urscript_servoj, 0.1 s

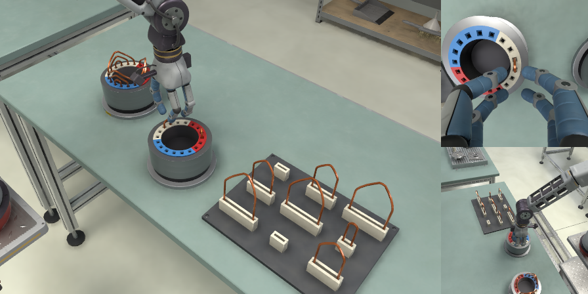R joints 18 21 115 0 44 -97, 738 -145 979, 0 0 -100, 18 98 0, 19, tips 18 -17 146, 18 18 147, -18 17 147, -18 -17 147. Torso joints 409. Base. Camera 222 -743 1636, 53 47 -71, 66 -75 1
servoj([0.3060, 0.3598, 2.0098, -0.0045, 0.7697, -1.6876])
rq_move(216)
set_thumb([0.018, -0.017, 0.146])
set_index([0.018, 0.018, 0.147])
set_middle([-0.018, 0.017, 0.147])
set_ring([-0.018, -0.017, 0.147])
set_torso([0.409])
set_base([0.000, 0.000, 0.0000])

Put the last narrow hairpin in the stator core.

servoj([0.3196, 0.3415, 1.9857, -0.0045, 0.8118, -1.6362])
set_thumb([0.018, -0.018, 0.146])
set_index([0.018, 0.019, 0.147])
